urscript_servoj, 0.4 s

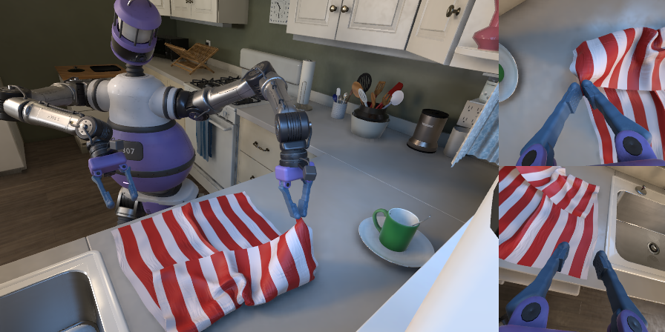R joints 99 -3 -96 78 64 -45 -131, 561 207 1024, 53 58 -62, 73 -68 0, 42. L joints -36 127 13 62 121 -62 25, 551 661 1050, 29 21 -93, 59 -80 0, 2. Torso joints 188. Camera 1100 587 1471, -87 -9 -49, -14 99 7
servoj([1.7287, -0.0461, -1.6739, 1.3641, 1.1119, -0.7900, -2.2804]) # right
rq_move(147) # right
servoj([-0.6253, 2.2187, 0.2337, 1.0827, 2.1090, -1.0851, 0.4278]) # left
rq_move(250) # left
set_torso([0.188])

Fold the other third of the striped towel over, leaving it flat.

servoj([1.7288, -0.0455, -1.6739, 1.3653, 1.1112, -0.7903, -2.2796]) # right
servoj([-0.4779, 2.1834, 0.1472, 1.2383, 2.0688, -1.1688, 0.5527]) # left
rq_move(243) # left
